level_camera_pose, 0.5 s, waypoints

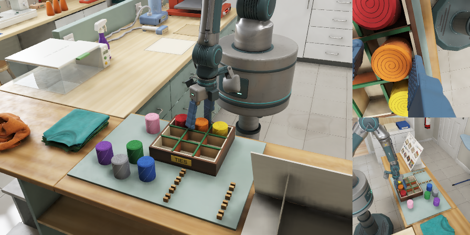R 85 627 969, 0 100 0, 81 0 58, 64. Base. Camera 703, -2 53 85, 100 4 0
R521657492500600500581500558064 B500500500

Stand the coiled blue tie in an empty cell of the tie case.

R519649490
